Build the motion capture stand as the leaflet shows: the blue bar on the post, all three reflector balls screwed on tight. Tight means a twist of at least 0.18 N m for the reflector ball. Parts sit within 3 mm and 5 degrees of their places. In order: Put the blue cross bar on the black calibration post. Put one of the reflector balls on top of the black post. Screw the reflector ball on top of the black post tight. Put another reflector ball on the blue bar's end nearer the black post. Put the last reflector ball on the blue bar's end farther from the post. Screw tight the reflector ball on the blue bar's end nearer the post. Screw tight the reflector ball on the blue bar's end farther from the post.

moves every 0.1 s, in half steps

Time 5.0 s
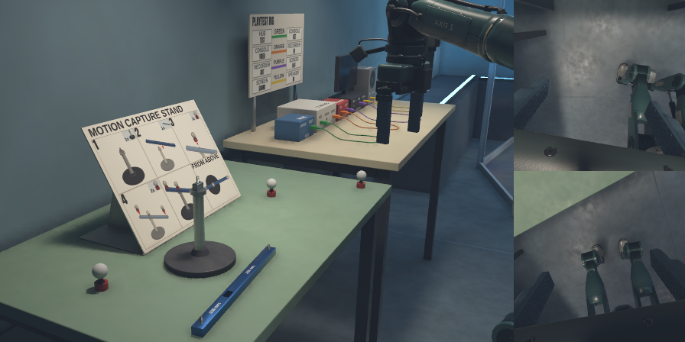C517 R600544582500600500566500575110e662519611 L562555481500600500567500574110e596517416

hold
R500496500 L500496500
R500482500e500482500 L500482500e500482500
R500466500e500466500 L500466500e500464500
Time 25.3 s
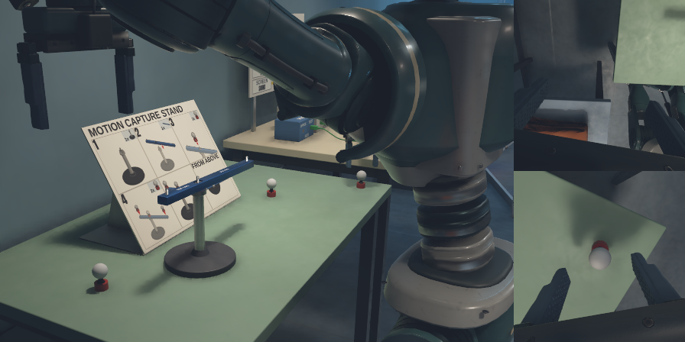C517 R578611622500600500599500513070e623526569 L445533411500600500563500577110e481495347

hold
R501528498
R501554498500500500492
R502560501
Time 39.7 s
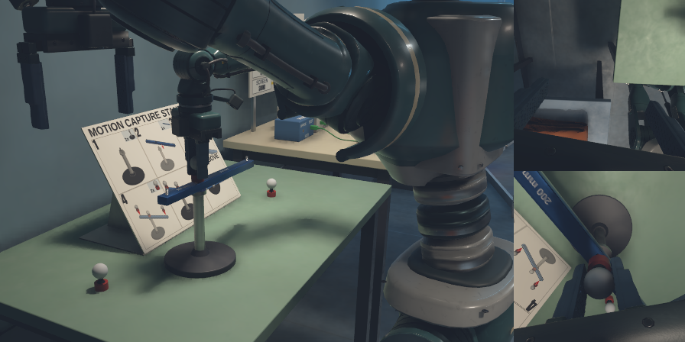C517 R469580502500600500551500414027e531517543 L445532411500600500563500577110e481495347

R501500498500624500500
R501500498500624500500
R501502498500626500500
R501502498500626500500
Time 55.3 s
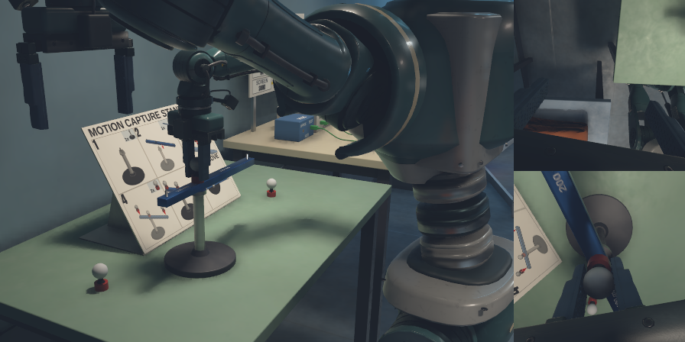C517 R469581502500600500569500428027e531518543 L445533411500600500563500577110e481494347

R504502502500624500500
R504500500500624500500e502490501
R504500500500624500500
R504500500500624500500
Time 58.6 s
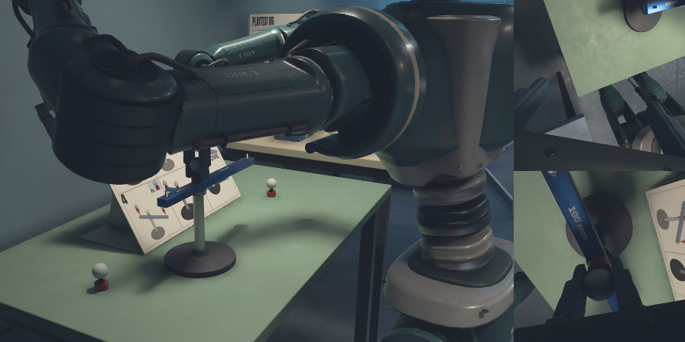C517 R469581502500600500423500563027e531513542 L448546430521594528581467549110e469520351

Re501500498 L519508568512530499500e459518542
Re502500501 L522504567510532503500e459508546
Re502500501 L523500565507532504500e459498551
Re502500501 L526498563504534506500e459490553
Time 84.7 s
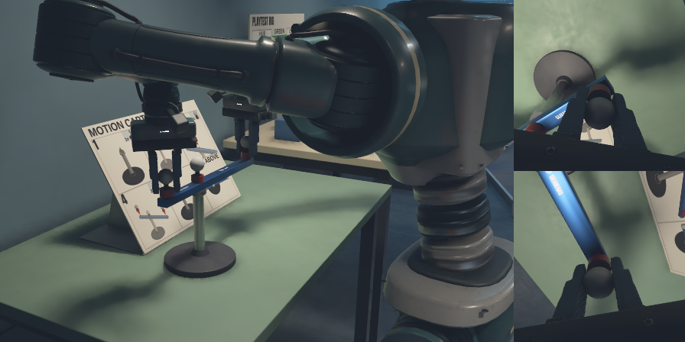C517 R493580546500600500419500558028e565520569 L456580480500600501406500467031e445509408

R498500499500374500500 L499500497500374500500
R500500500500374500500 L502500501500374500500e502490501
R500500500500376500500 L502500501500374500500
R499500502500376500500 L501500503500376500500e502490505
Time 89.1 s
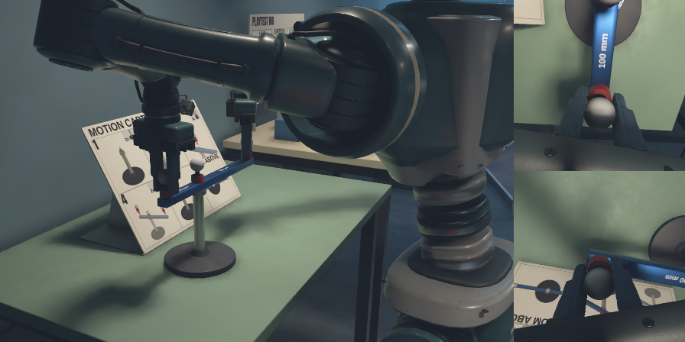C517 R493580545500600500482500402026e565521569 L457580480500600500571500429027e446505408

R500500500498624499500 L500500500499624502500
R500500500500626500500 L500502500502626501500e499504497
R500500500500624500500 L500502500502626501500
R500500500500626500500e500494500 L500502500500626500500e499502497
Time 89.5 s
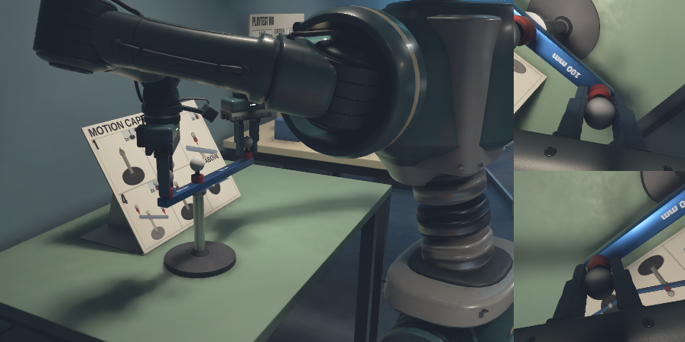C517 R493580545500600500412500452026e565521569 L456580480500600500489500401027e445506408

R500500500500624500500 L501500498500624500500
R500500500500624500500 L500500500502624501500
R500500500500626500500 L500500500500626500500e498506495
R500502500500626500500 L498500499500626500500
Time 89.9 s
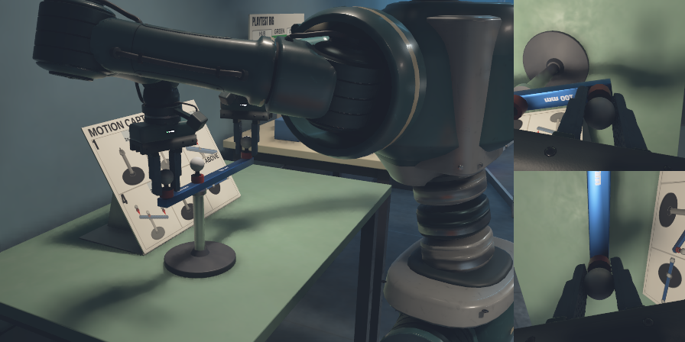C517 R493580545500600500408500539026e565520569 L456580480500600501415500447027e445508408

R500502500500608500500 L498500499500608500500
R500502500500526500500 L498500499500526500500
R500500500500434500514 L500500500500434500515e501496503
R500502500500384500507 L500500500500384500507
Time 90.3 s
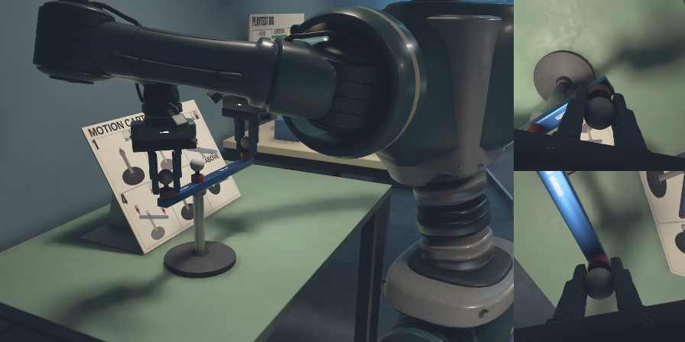C517 R493580545500600500425500566026e565521569 L457580480500600501403500477027e445509408

R500502500500376500500e500496500 L500500500500374500500e502488501
R500500500500376500500 L500500500500376500500
R500498500500374500500 L500498500500374500500e502488501
R500500500500376500500 L502500501500374500500
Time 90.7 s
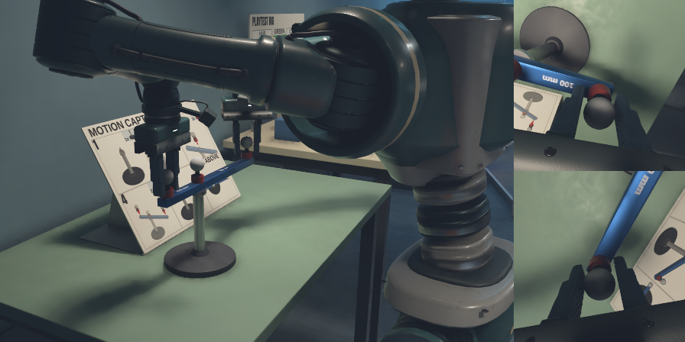C517 R493580545500600500404500472033e565520569 L456580480500600500468500405034e445507408

R498502499500376500500 L502500501500376500500
R500502500500376500500 L500500500500376500500e502492501
R500500500500374500500 L500500500500374500500
R500498500499374502500 L500500500500376500500e503488504
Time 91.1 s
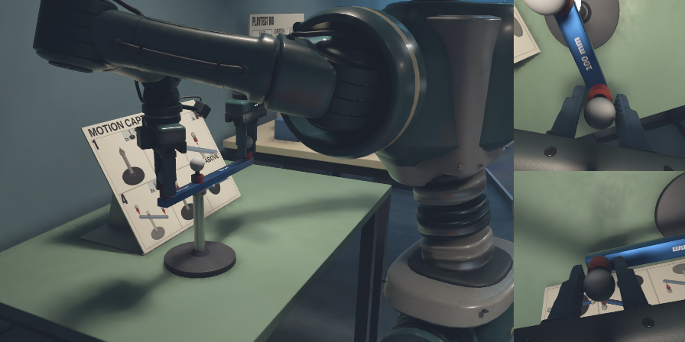C517 R493581545500600500461500408033e564521569 L457580480499600500554500416034e445506408

R500500500500374500500 L500502500500376500500
R500500500500376500500 L500500500500376500500e502488501
R500500500500376500500 L500500500501376498500
R500500500498376499500 L500500500501374498500e504488502
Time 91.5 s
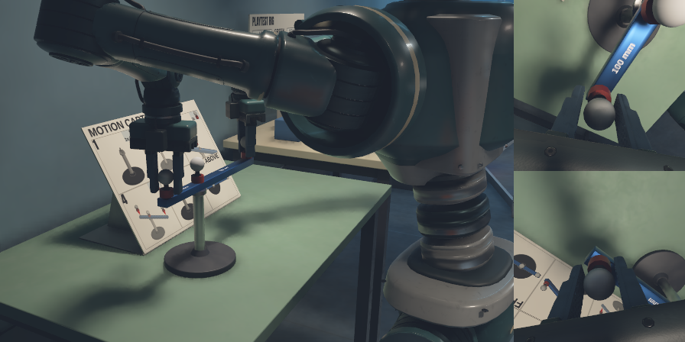C517 R493580545500600500538500408033e565521569 L457580480499600500598500478034e446504409

R500500500500376500500e500494500 L500500500500374500500
R498500499500374500500 L500498500500374500500
R500500500500376500500 L502498501500376500500
R500500500500376500500 L500502500500376500500e503490504
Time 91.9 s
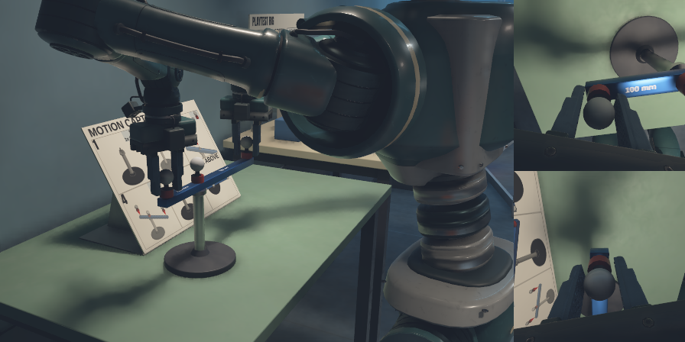C517 R493581546500600500598500483033e564521569 L457580480500600500570500571034e446502409

R499500502500376500500 L498500499500376500500
R500500500500374500500 L498500499501376498500e504484500
R501500498500376500500 L499500497501376498500
R500498500500376500500 L500500500500376500500
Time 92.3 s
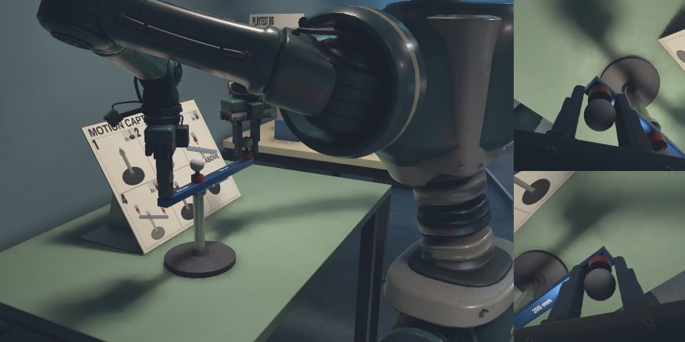C517 R493580546500600500575500566033e565521569 L457580480501600500488500599034e447499410

R502500501500384500500 L502500501500384500500e504488505
R500500500500426500500 L500500500500426500500
R500500500500470500500 L500500500500470500500
hold
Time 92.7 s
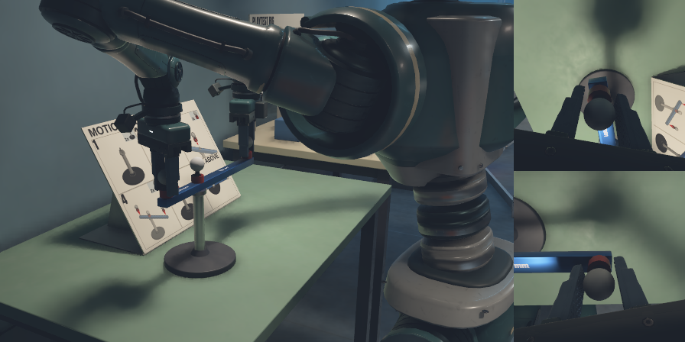C517 R493580546500600500528500596033e565521569 L457580480500600500437500578034e448497411

L500500500
R500500500500510500488 L500500500500510500487
R500500500500550500500 L500500500500552500500
R500500500500596500500 L500500500500596500500e496510498
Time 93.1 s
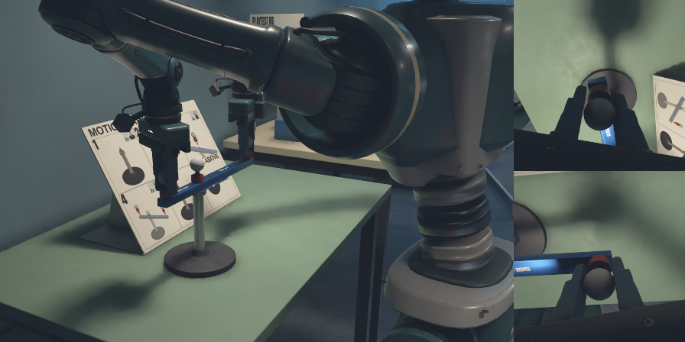C517 R493580546500600500541500591027e565521569 L457580480500600500449500586028e448498410

R500500500500620500500 L500500500500618500500
R500500500500624500500e498494499 L500498500500624500500e496512498
R500502500500626500500 L500498500500626500500
R502502501500626500490 L500500500500626500490e497510496
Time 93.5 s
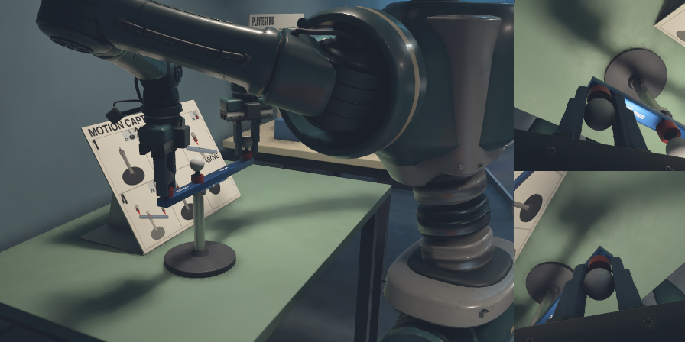C517 R493580546500600500596500527027e565521569 L457580480501600500533500594028e447501410

R502502501500624500500 L500500500500624500500
R500502500500624500500 L500500500500624500500
R500502500500624500500 L501500498502624501500e497510496
R499502502500626500500 L501500498502626501500
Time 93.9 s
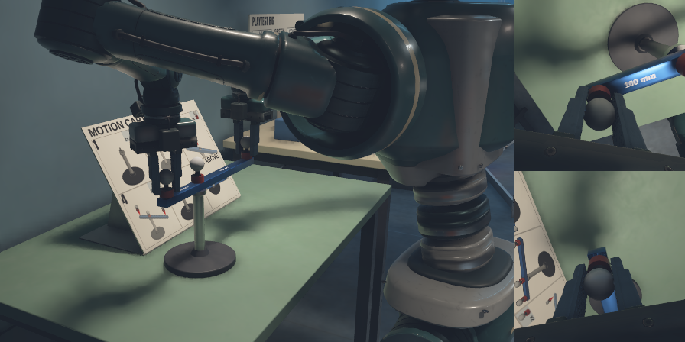C517 R494580546500600500581500442026e565521569 L457581480500600500594500534027e446503409

R499502502500626500500 L498500499500626500500e498508499
R499502502500626500500e500494500 L498500499499624502500e499504497
R499502502500624500500 L498500499499624502500
R499500502500624500500 L498500499500624500500
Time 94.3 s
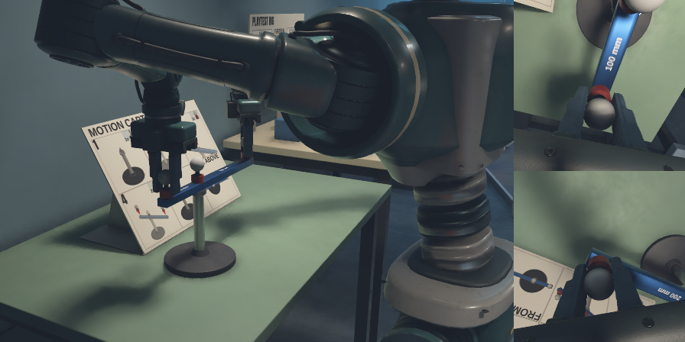C517 R494580545500600500505500400026e565520569 L457581480500600500585500447027e446505409

R499500502500626500500 L498500499500626500500e498508499
R499500502500626500500 L498500499501624503500
R499500502500624500500 L498500499502624501500
R499502502500624500500 L498500499500624500500e499506497
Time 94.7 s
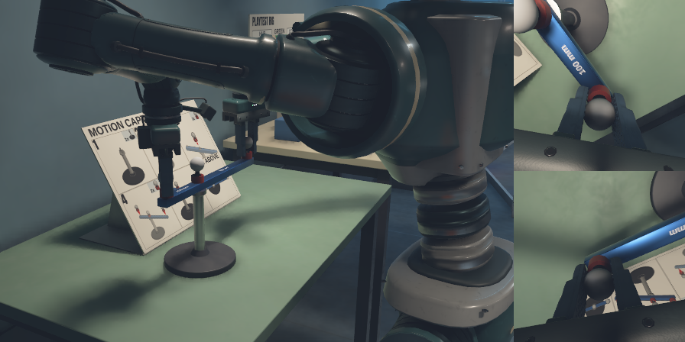C517 R493580545500600500425500434026e565521569 L457581480500600500512500401027e445507408

R499502502500626500500 L498502499500626500500
R501502503500626500500 L498502499502626501500e500504500
R499502502500626500500 L498502499502626501500
R499502502500624500500e500494500 L497502501502624501500e498508495
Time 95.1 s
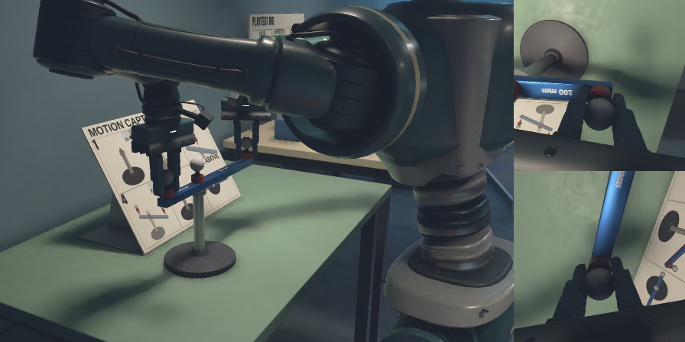C517 R493581545500600500402500517026e565521569 L457581480500600501429500429027e445508408

R499500502500624500500 L498502499500624500500
R501500503500608500500 L498502499500608500500e500502500
R499502502500526500500 L498502499500526500500
R500502500500436500514 L499502502500434500515
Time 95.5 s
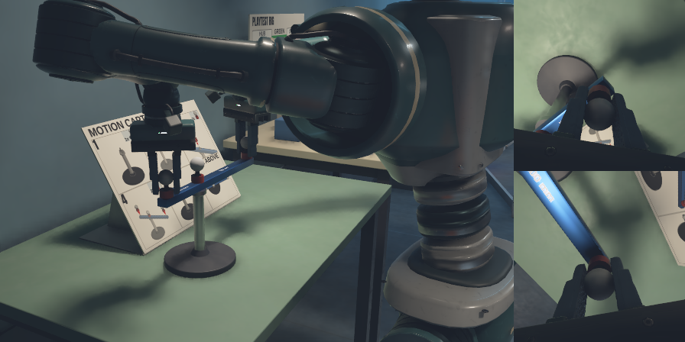C517 R493581545500600500430500572026e565520569 L457581480500600501401500484027e445509408

R499500502500386500507 L499502502500386500507e501494503
R499500502500374500500 L499502502500376500500
R500498500500372500500 L500498500500374500500e502490501
R501500498500374500500 L502498501500374500500
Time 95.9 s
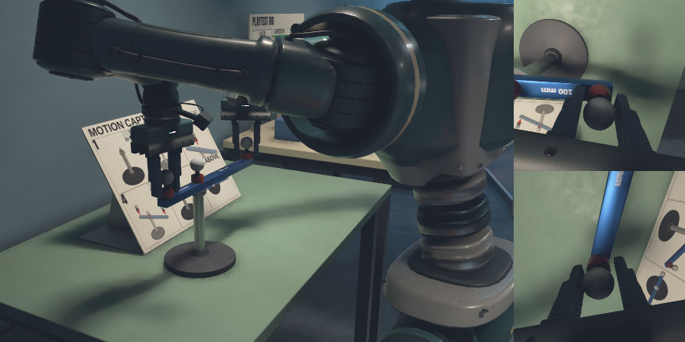C517 R493581546500600500400500495033e565521569 L456581480500600500447500415034e445508408

R500500500500374500500 L502498501500374500500e502490501
R500502500500374500500 L500500500500374500500
R500502500499376502500e500496500 L500500500500376500500e502490501
R500500500499376502500 L500500500500376500500
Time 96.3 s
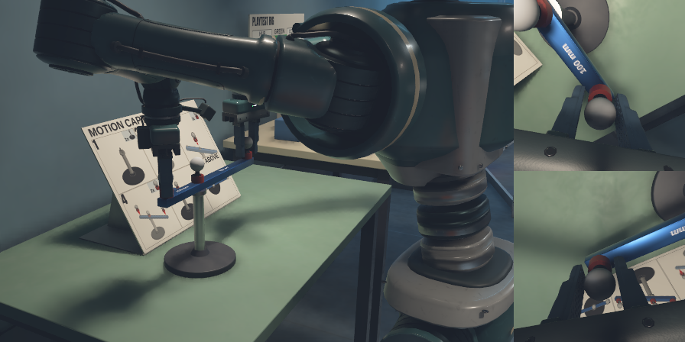C517 R493581545500600500442500418033e565521569 L456581480499600500534500406034e445506408

R500500500500376500500 L502500501500376500500e502488501
R500500500500376500500 L500502500500376500500
R500500500500376500500 L500500500500376500500e502490501
R500498500500376500500 L500500500500374500500
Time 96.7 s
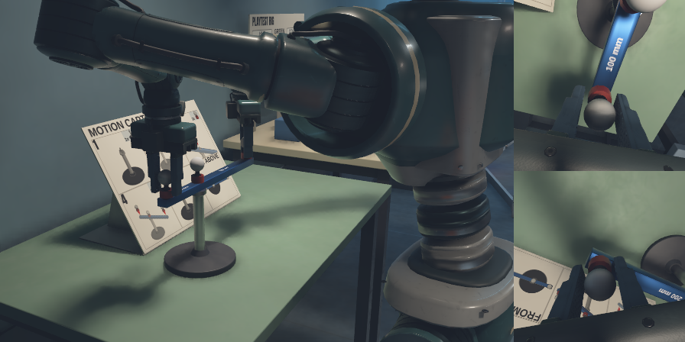C517 R494581546500600500527500404033e565521569 L457581480499600500595500467034e446504409

R500500500500374500500 L500500500500374500500e503488504
R498500499500374500500 L500500500501376498500
R498500499500376500500 L500498500501376498500e504488502
R498500499500376500500 L498498499500376500500
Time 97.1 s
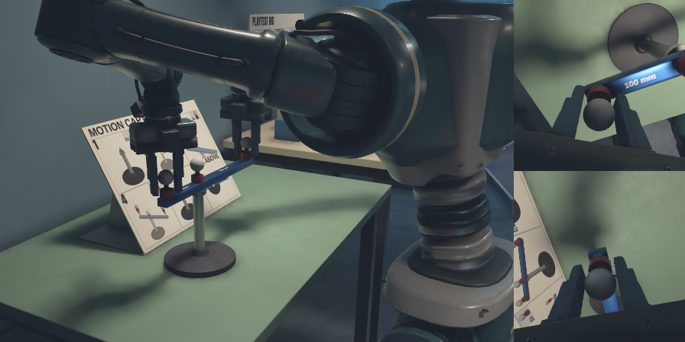C517 R493581546500600500592500461033e564521569 L457581480500600500584500554034e446502409

R500500500500376500500 L500500500500376500500
R500500500498376499500 L500500500500376500500e504488506
R501500498498374499500 L500500500500374500500
R501500498500374500500 L499498502500374500500e504482505
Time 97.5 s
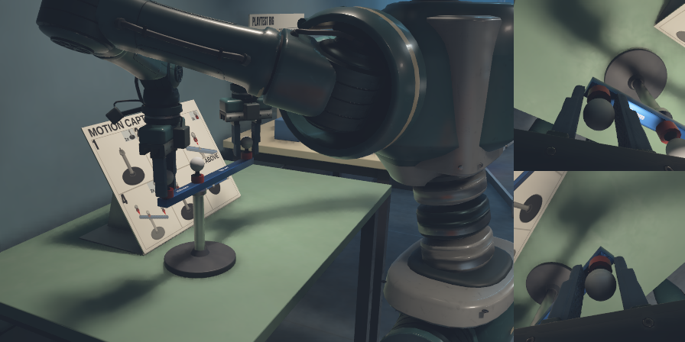C517 R493581546501600500588500548033e564522569 L457580480500600500511500599034e447500410

R500502500500374500500 L502502501501374498500
R500500500500392500488 L501500503502392501488
R500500500500476500500e500494500 L500502500500476500500e502496501
R499500502500566500500 L500500500500566500500
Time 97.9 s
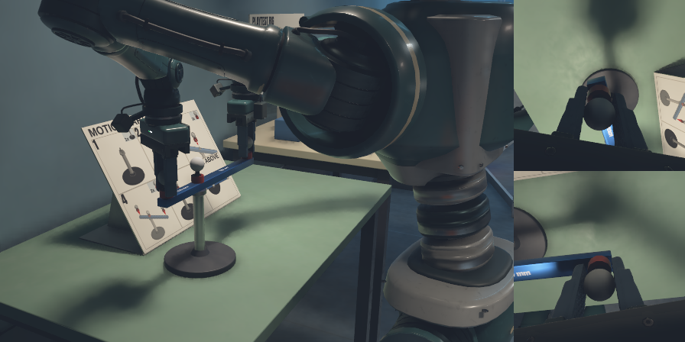C517 R493581546500600500543500590028e564521569 L457581480500600500450500587028e447498411

R497500501500614500500 L499500502500614500500
R497500501500626500500 L500500500500626500500e496512495
R499500502500626500500 L500500500500628500500
R499500502500626500490 L500500500500626500490e497508496
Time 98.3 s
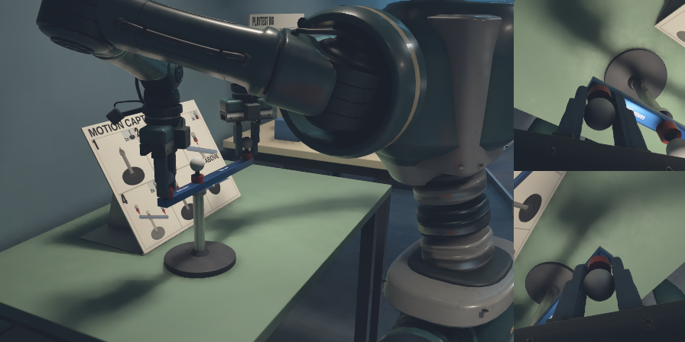C517 R493581546501600500596499527027e564521569 L457581480500600500533500595028e447501410

R499500502500626500500 L500500500500626500500
R497500501500626500500 L499500502500626500500
R498502499500624500500 L499500502500624500500e498510499
R498502499500626500500e499496502 L499500502500624500500
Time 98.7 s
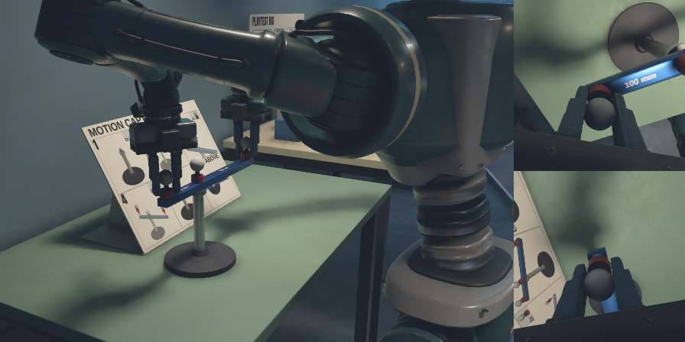C517 R494581546500600499581500442027e565522569 L457581480500600500594500533027e446503409

R498500499500626500500 L499500502500624500500
R498500499500624500500 L499500502502624501500
R498500499500624500500 L499500502502626501500e499510497
R500500500500624500500 L499500502502626501500
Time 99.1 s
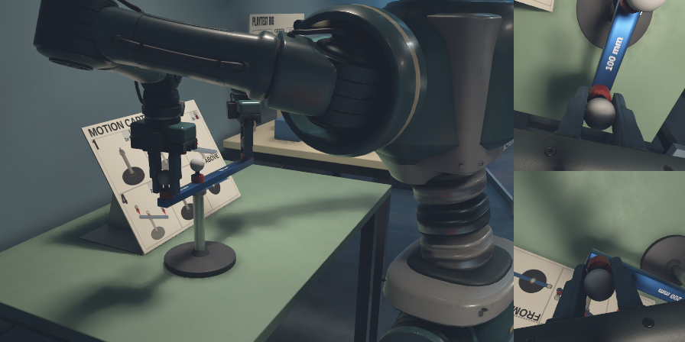C517 R494581545500600500505500400027e565521569 L457581480500600500585500448027e445505409

R500500500500626500500e498494499 L499500502500626500500e499504497
R498500499500626500500 L499500502502624501500
R500500500500626500500 L499498502502624501500
R500500500498624499500 L499498502502626501500e499504497
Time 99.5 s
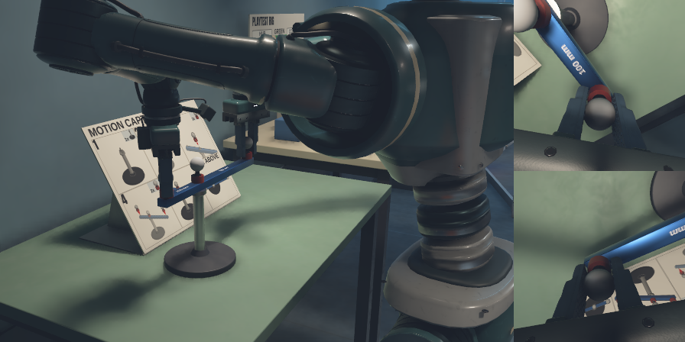C517 R493581545499600500425500434027e565521569 L457581480500600500512500401027e445507408

R500500500498624499500 L500498500502626501500
R500500500500626500500 L500500500502628501490
R499500502500628500500 L501500498500628500490e498508495
R500500500500628500500 L500500500500628500490
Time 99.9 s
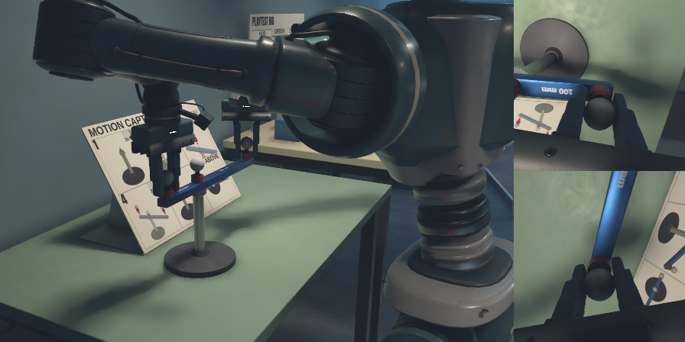C517 R493581545499600500401499515028e565521569 L457581480500600501431501428029e445508408

R499500502501630498500e498494499 L500500500499630502500e499506502
R498500499500620500500 L500500500500620500500
R497500501500580500500 L499500497500580500500
hold
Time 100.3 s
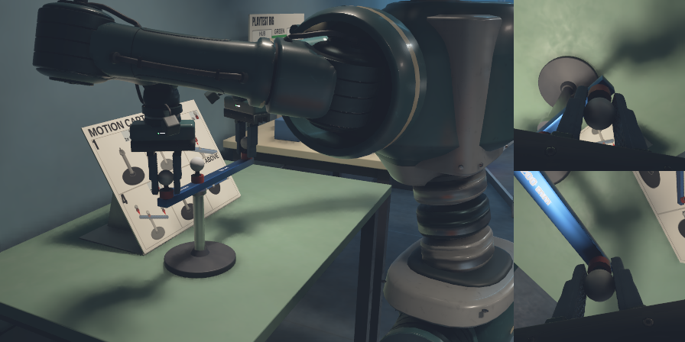C517 R493581545500600500439500580027e565520569 L457581480500600501400500496028e445510408

hold
hold
R499500502500504500514 L500500500500502500514
R499500502500504500511 L500500500500502500511
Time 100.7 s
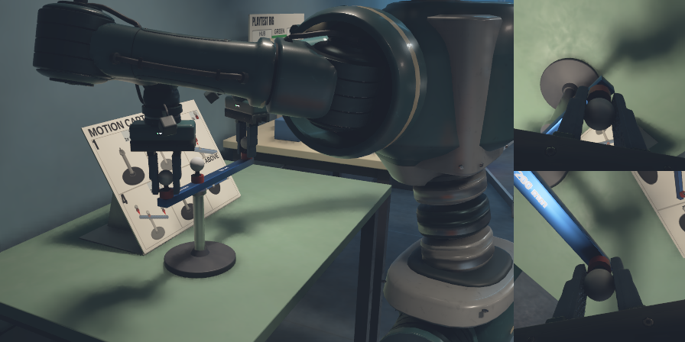C517 R493581545500600500442500581027e565520569 L457581480500600501400500498030e445510407

hold
hold
hold
hold
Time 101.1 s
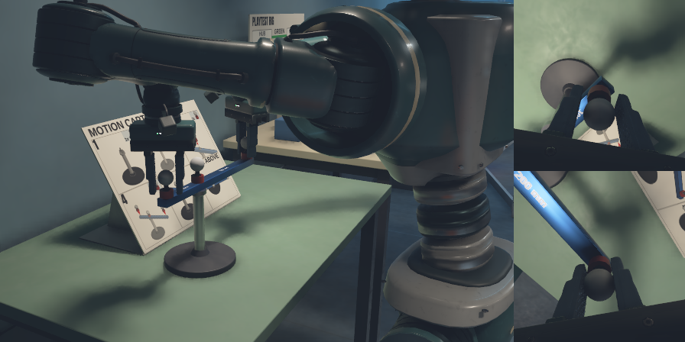C517 R493581546500600500442500581030e565520569 L457581480500600501400500499038e445510407

hold
hold
R501486498500486500540 L498486499500488500540
R500460500500464500540 L498460499500466500540e505476496
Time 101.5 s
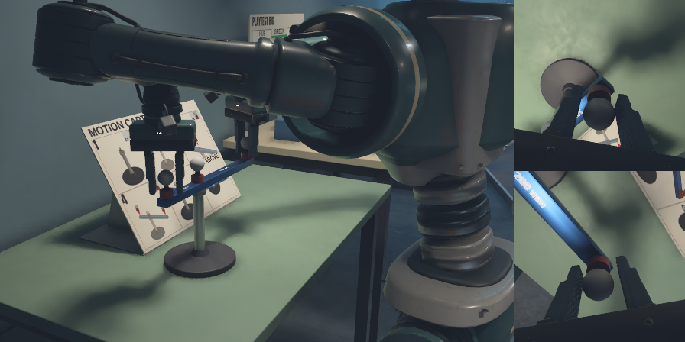C517 R493580546500600500440500580042e565520569 L456580480500600501400500496041e445509407

R506430496500440500540 L504428493500440500540e508460488
R516408490500418500540 L514402485500418500540e512448477
R534400481500406500540 L529394470500406500540e515448465
R555404472500402500540 L544400453500402500540e518450455
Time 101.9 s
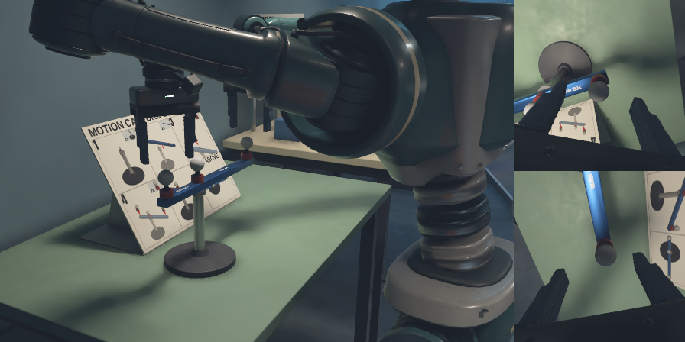C517 R496563544499600500407499538078e567513569 L459562477500600501416500446077e447500403

R563418469500416500500 L550416447500414500533e519458449
R558434474501440498500 L542434452498440499500e517468457
R540458482501466498500 L528458467498466499500
R518480491 L513480484
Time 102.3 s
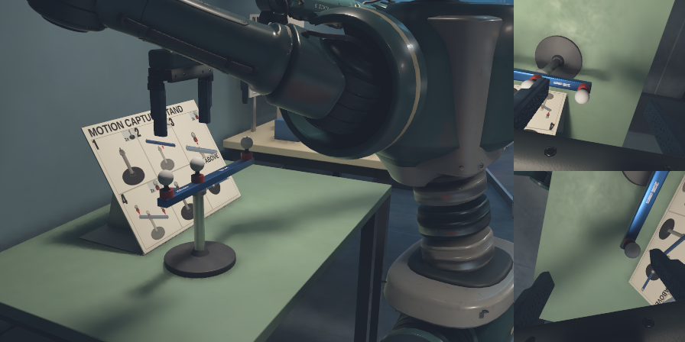C517 R508548538499600501400499492109e575507571 L468547467499600501450500414110e451493394

R504498497498498499500
hold
hold
R500500500
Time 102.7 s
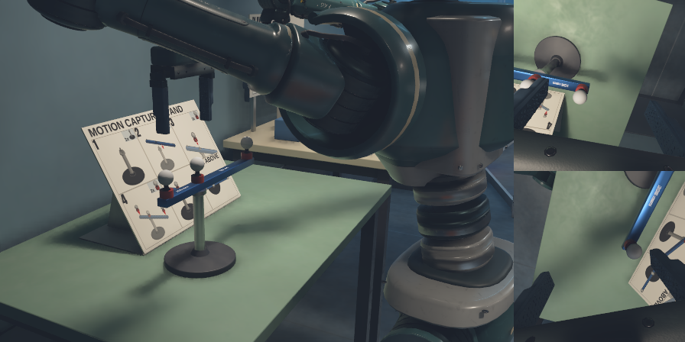C517 R509548538500600500400500491109e575507571 L468547467499600501450500413110e451493394

hold
hold
hold
hold
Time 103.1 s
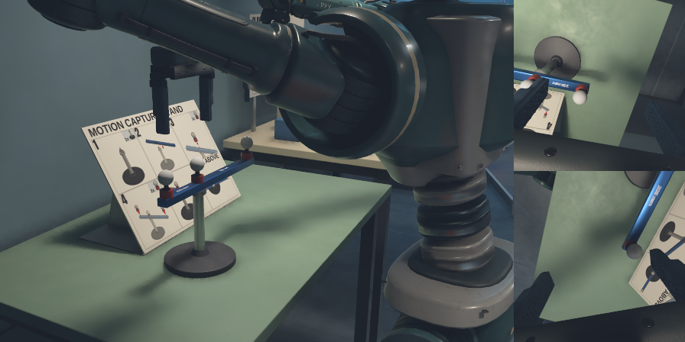C517 R509548538500600500400500491109e575507571 L468547467499600500450500413110e451493394

hold
hold
hold
hold
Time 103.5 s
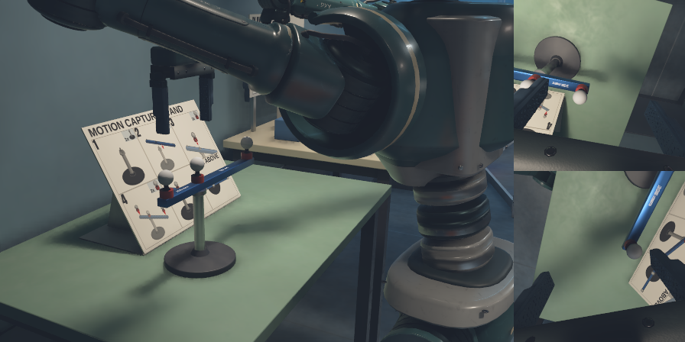C517 R509548538500600500400500491109e575507571 L468547467499600500450500413110e451493394

done
